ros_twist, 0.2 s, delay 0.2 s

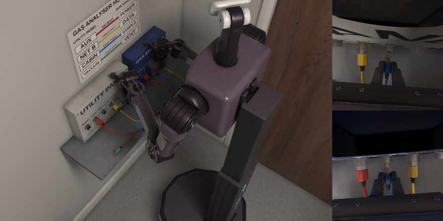R 509 -185 106, 22 1 -98, 2 -100 0, 16. L 502 52 106, 23 0 -97, 1 -100 0, 15. Base. Camera -293 791 1531, 35 -47 -81, -79 -61 1

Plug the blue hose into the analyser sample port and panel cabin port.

right_twist: {linear: {x: 0.005, y: -0.002, z: 0.000}, angular: {x: -0.03, y: -0.04, z: 0.00}}
right_gripper: {position: 0.000}
left_twist: {linear: {x: 0.009, y: 0.001, z: 0.000}, angular: {x: 0.00, y: 0.00, z: 0.00}}
left_gripper: {position: 0.000}
cmd_vel: {linear: {x: 0.000, y: 0.000}, angular: {z: 0.00}}
